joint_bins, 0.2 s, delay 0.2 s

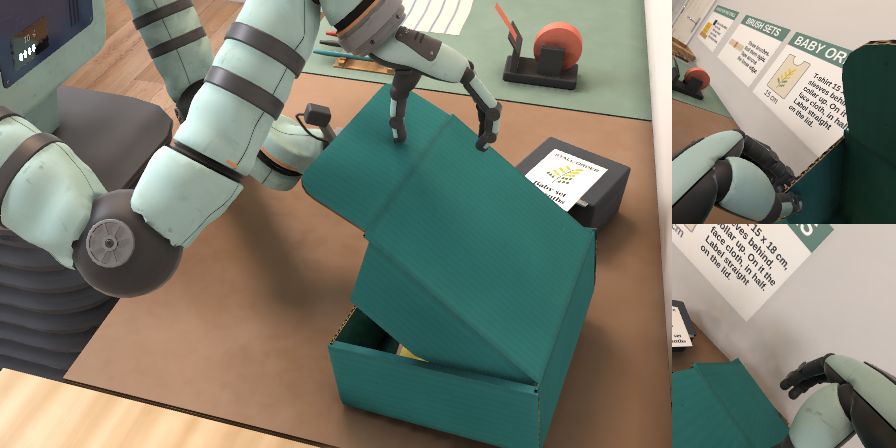R joints 68 23 -25 102 71 -135 95, 580 -78 255, 15 0 -99, 99 0 15, 67, tips 13 -1 104, 18 79 105, 3 79 105. L joints 32 -4 -35 93 -41 -79 173, 585 12 153, 92 -37 -8, -37 -93 0, 0, tips 11 -31 105, 18 -43 104, 3 -44 105. Torso joints 226. Base. Camera 657 -693 642, -22 74 -63, 96 28 0

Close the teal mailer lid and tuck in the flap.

124 129 125 128 119 138 123 213 128 128 128 128 128 128 128 128 128 128 128 128 128 128 128 128 0 128 128 128 128 128 128 128 128 128 128 128 128 128
